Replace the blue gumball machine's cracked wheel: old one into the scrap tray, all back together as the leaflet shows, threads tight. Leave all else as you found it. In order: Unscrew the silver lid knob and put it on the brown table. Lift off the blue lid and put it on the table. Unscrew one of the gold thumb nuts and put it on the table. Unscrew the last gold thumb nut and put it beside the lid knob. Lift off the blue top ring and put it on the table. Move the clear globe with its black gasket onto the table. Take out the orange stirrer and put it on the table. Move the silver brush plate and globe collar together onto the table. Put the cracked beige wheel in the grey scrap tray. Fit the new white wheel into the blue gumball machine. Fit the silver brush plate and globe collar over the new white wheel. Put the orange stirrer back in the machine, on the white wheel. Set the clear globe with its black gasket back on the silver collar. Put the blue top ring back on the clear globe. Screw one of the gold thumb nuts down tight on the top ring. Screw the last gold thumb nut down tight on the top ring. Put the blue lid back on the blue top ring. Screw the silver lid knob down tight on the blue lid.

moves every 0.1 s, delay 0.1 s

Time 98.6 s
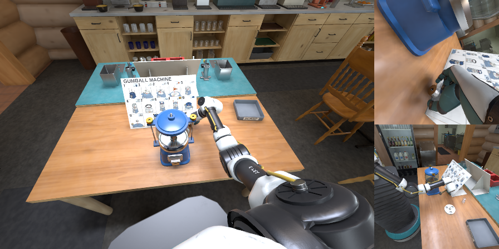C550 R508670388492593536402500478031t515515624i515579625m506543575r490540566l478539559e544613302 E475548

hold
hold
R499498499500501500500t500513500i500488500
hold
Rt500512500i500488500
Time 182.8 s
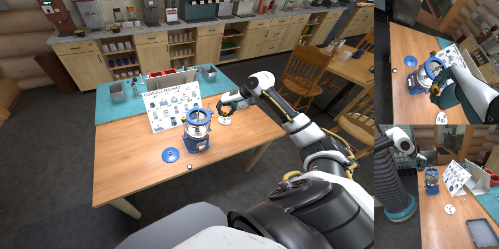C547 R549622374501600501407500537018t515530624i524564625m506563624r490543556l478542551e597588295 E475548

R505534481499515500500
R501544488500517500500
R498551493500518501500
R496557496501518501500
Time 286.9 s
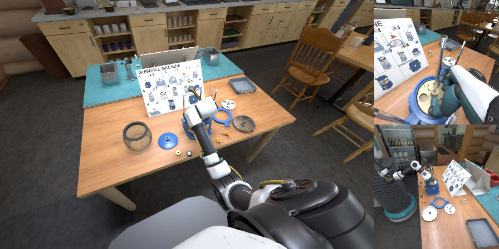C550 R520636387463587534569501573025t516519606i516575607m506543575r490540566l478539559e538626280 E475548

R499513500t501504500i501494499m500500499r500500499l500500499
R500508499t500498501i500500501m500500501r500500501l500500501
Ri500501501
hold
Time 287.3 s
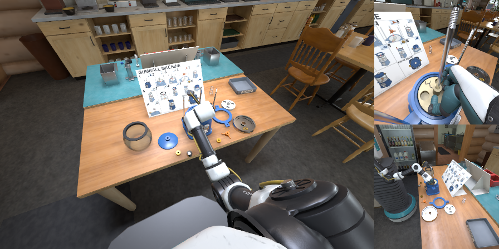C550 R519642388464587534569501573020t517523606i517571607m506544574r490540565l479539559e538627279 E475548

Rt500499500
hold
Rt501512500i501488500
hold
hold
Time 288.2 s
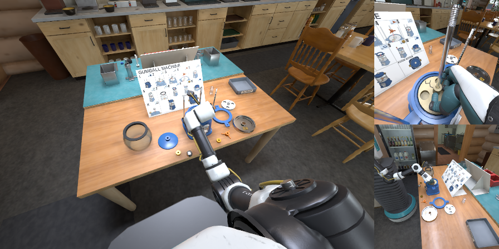C550 R519642388463587534569500573011t517528606i518564607m506544573r490540566l479539559e538627279 E475548

R500498499500501500500t501509497i501492497m500500497r500500497l501501497
R500495499t501509497i501491497m500500497r500500497
R500489499m500500497l501501498
R500482499t501510496i502490497m500500497r500500497l500500498
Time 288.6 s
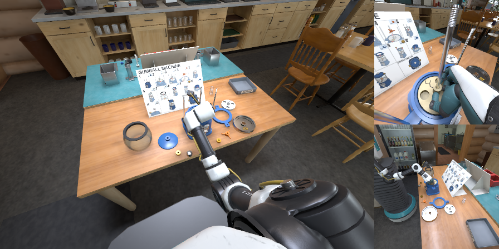C550 R519642388464587534569501572008t517530606i518562607m506544569r490540562l479540556e538627279 E475548

R500477499501499500500m500500497l500500498
R499470499i502490496m500500497r500500497l500500498
R499459499
R499450500i501491495m500501497r499501498l500501498
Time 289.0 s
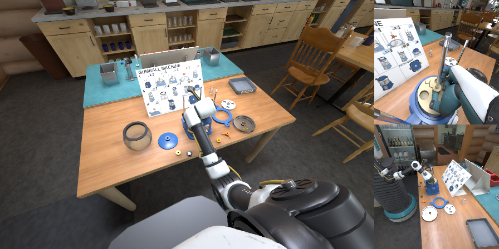C550 R519635387463586534569500573008t517530607i518562608m506544566r491540559l479540553e537626281 E475548

R500444500
R499444500
R499444500r500502499l500501499
R499444500
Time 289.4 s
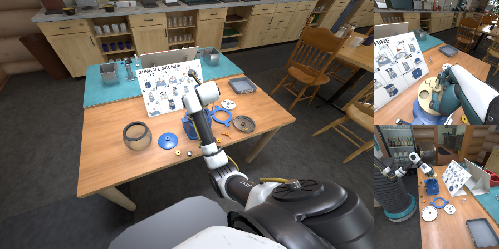C550 R519615388463586535569500572009t517530607i518562608m506545563r490541557l478541552e535622289 E475548

R499442499
R502444501
R508449505
R520460512
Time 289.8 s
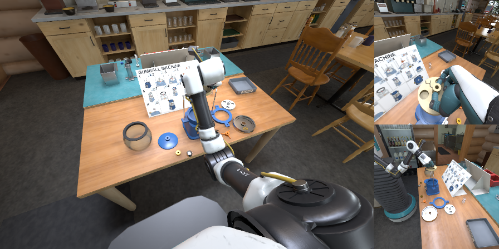C550 R519595388463586535569500573009t518530607i518562608m506545563r490542556l478542551e531613301 E475548

R536471520
R547483524
R550492526
R546505526
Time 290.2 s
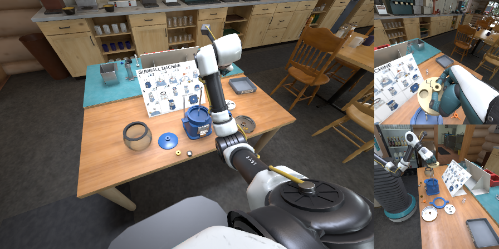C550 R531583395464587534569500573008t518530607i518562608m506545563r490542556l478542551e544604310 E475548

R542519525
R536532521
R531541517
R526546515
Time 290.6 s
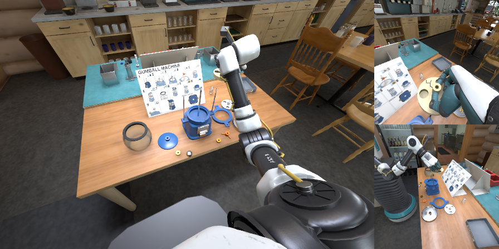C550 R548590405463587534569501573008t518530607i518562608m506545563r490542556l478542551e562601310 E475548

R524549514
R524550513t500509495r500501499
R523551514
R523550514
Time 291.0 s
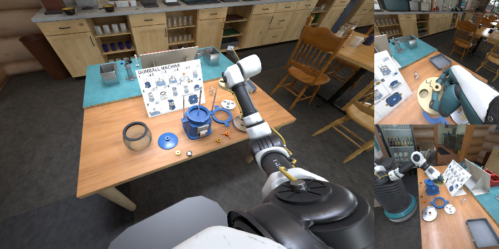C550 R558608411463587534569501573008t518530607i518562608m506545563r490542556l478542551e569603304 E475548

R522548513
R519542510
R514531507
R508518504
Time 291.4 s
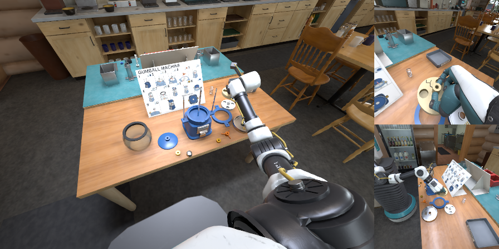C550 R568627417463587534569501573008t518530607i518562608m506545563r490543556l478542551e570604302 E475548

R503507501
hold
hold
hold
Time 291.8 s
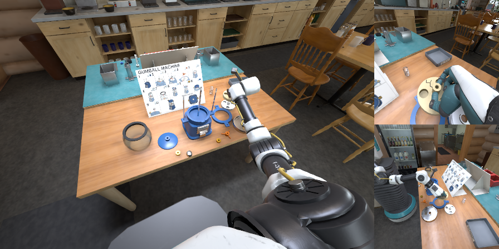C550 R570632418463586534569500573008t518530607i518562608m506545563r490543556l478542551e569605303 E475548

B500499500
B500495502
B500490503
B501484505
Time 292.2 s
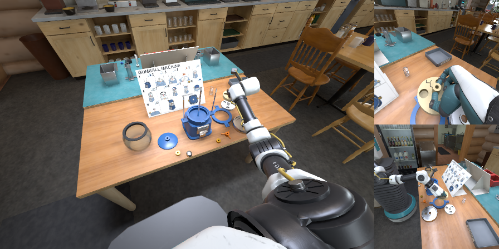C550 R570632418464586535569500573008t518530607i518562608m506545563r490543556l478542551e569605303 E475548

B501478507
Rt499508495 B501473509
B502468510
B502463512
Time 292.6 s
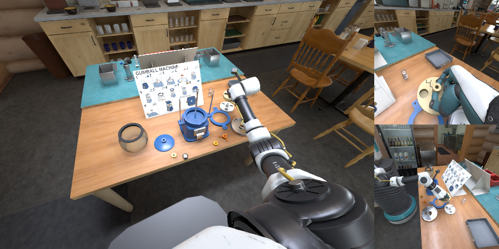C550 R570633418463586534569500573008t518530607i518562608m506545563r490543556l478542551e568604302 E475548

B502459513
B502456514
B503452515
B503449517
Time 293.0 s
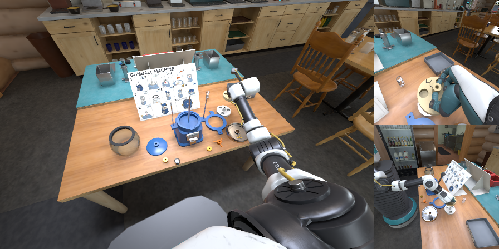C550 R570633418463586534569500573008t518530607i518562608m506545563r490543556l478542551e567605302 E475548

B503447518
B503444518
B503443518
B503442519
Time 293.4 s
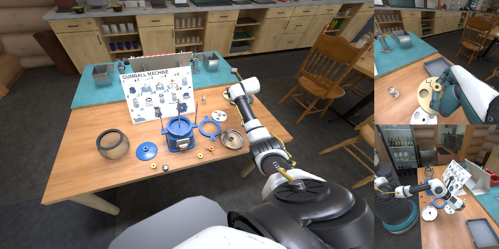C550 R570633418463586534569500573008t518530607i518562608m506545563r490543556l478542551e567605301 E475548

B503443519
B503442518
B503443518
B503445518
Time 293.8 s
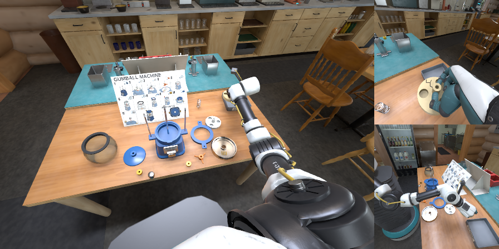C550 R570633418463586534569500573008t518530607i518562608m506545563r490543556l478542551e567605301 E475548

B503447517
B503449516
B503452515
B503456514
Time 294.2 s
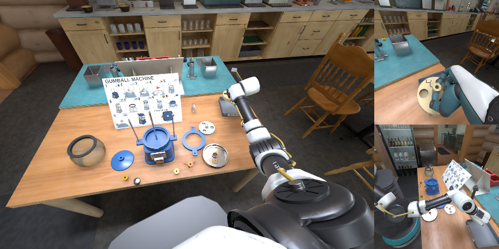C550 R570633418463586534569500573008t518530607i518562608m506545563r490543556l478542551e567605301 E475548

B502460513
B502464512
B501469510
B501474508
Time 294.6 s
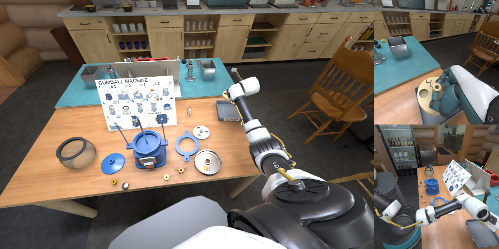C550 R569633418463586534569500573008t518530607i518562608m506545563r490543556l478542551e567605301 E475548

B501479507
B501485505
B500491503
hold
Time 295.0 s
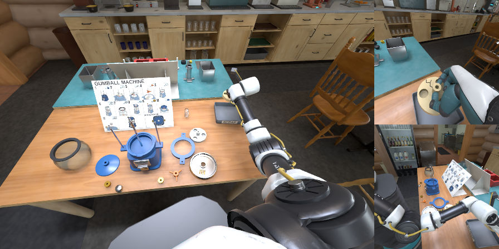C550 R569633418463586534569500573008t518530607i518562608m506545563r490543556l478542551e568605302 E475548

hold
hold
hold
hold
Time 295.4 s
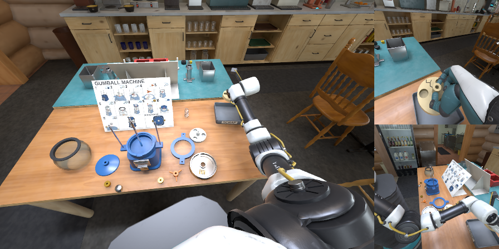C550 R570632418463586534569500573008t518530607i518562608m506545563r490543556l478542551e569605303 E475548

R502508498t498508496
R502519496
R503535494501501499500
R505543494
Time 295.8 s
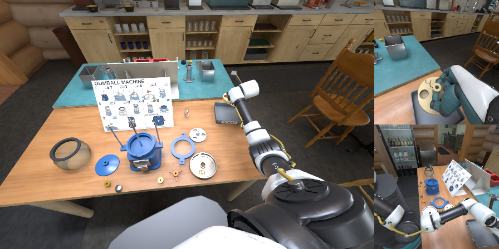C550 R570638418463586534569500573008t516530607i518562608m506545563r490543556l478542551e569605302 E475548

R504546493501501498500
R504541494i502490494
R502533495501500499500
R502526497
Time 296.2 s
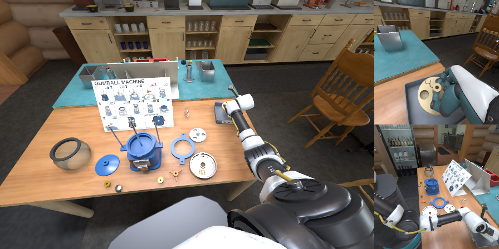C550 R572656416465587536569498572008t516530607i518562608m506545563r490543556l478542551e565609300 E475548

R500521498
R499520498
R499519499t501509495
R499518499
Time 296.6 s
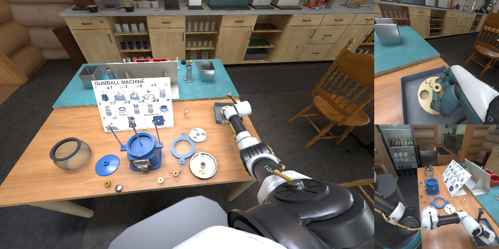C550 R573665416465587536569498572008t516530607i518562608m506545563r490543556l478542551e561610301 E475548

R499510499
hold
Ri502489494
hold
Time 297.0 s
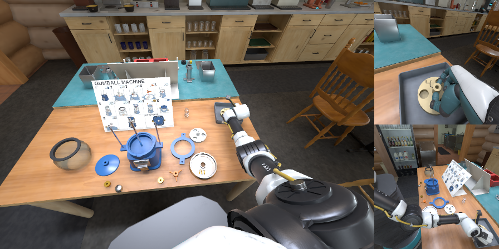C550 R573669416465587536569498572008t517530607i518562608m506545563r490543556l478542551e558609303 E475548

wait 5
Rt500505498i501494497
R499497498500501500500t501500500i500499500
R499488499t500498500i500502500
R499477499500500500500t500495501i500504500
R496465496500497500500t499489499i499511499m500499503r500499502l500499501
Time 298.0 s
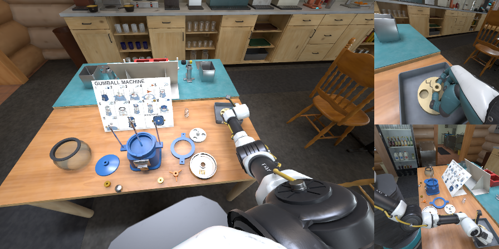C550 R573669416466587536570498571009t517530607i518563608m506545563r490543556l478542551e559609303 E475548

R490465489500494500500t499491499m500499506r500498506l501497503
R476475479500485500500t500495499i499507500m500500507r500499504l500499504
R464490470500476500500m500500506r500497504l501497504
R456500463499470500500m500500505r500499505l500499506
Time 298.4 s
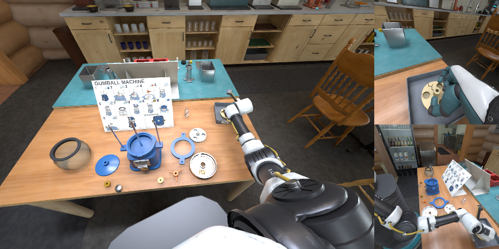C550 R569657413463587533564497577024t516520606i517573607m506544568r490541560l479540553e567612296 E475548

R454503460499468501500m500500504
R453503459499468501500
R453503459499468501500r500500502
R453502461499469501500m500500501
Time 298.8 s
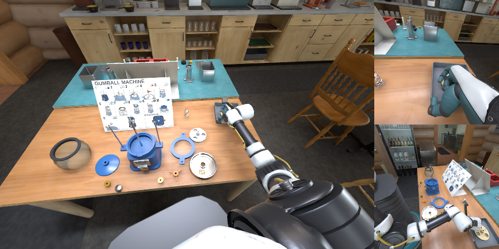C550 R551658397453587515528499596024t517520606i517574608m506544573r490540565l478539559e575615285 E475548

R454501462499469501500
R454501462499470501500
R457502463499471501500
R464502470499477501500
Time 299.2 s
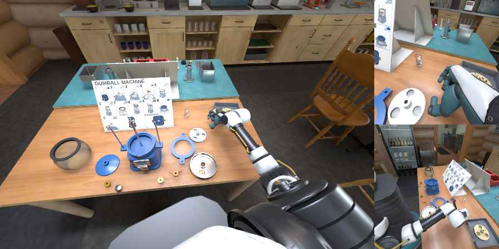C550 R533660382451587494488500599024t517520606i517574608m506544574r490540566l478539559e577616281 E475548

R474501479499483501500
R485500488500491500500
R494499495500496500500
hold
